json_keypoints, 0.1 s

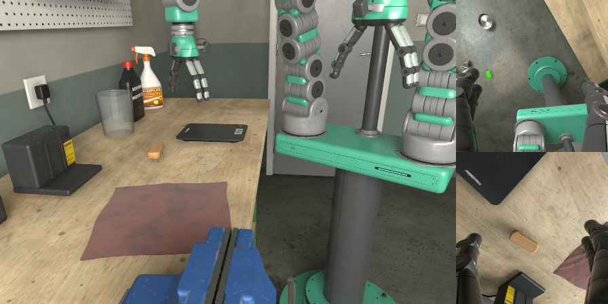R 537 -329 179, 0 0 -100, 16 99 0, 126, tips 0 -75 146, 12 74 147, -12 74 147. L 512 149 259, 0 0 -100, -16 -99 0, 126, tips 0 75 145, 12 -74 147, -12 -74 147. Camera 1176 350 359, -71 -60 -36, -64 77 -2
{"right": {"points": [537.4, -329.4, 299.0, 525.4, -401.4, 179.0, 549.4, -257.3, 179.0], "thumb": [0.0, -74.9, 145.6], "index": [11.5, 73.6, 146.8], "middle": [-11.5, 73.6, 146.8]}, "left": {"points": [512.2, 149.0, 379.5, 500.2, 76.9, 259.5, 524.2, 221.0, 259.5], "thumb": [0.0, 75.2, 145.4], "index": [11.5, -74.1, 146.5], "middle": [-11.5, -74.1, 146.5]}}

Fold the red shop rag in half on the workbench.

{"left": {"thumb": [0.0, 74.2, 145.4], "index": [11.5, -73.1, 146.5], "middle": [-11.5, -73.1, 146.5]}}
